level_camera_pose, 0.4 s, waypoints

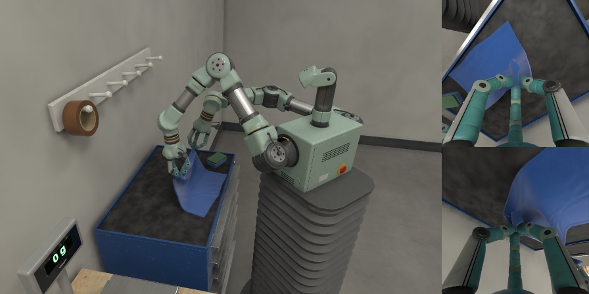R -117 752 1283, -38 92 -9, 7 -7 -100, 3, tips 0 -9 144, 9 6 144, -8 3 143. L -164 754 1058, 12 99 -5, -42 0 -91, 6, tips 0 12 145, 9 -5 144, -9 -5 144. Camera 918, 1 51 86, 100 -1 0
R471688571462592491507493400003t500500500i500500500m500500500 L459688514512599495458500409006t500500500i500500500m500500500

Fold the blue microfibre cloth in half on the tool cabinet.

R471701571464593492506494400000t500510494i484491490m515493490 L459701514502600499458500409000t500489494i485508491m515508491
